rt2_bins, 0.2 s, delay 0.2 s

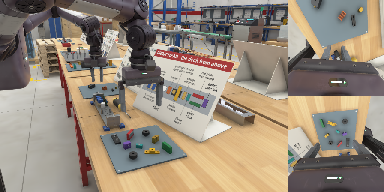R 473 -364 1057, 0 0 -100, -100 0 0, 110. L 440 197 996, 0 -1 -100, 91 -42 0, 34. Base. Camera 230 -995 1329, 35 87 -34, 93 -37 0

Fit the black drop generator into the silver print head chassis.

0 128 128 128 128 128 128 0 128 166 122 127 129 102 177 128 128 128
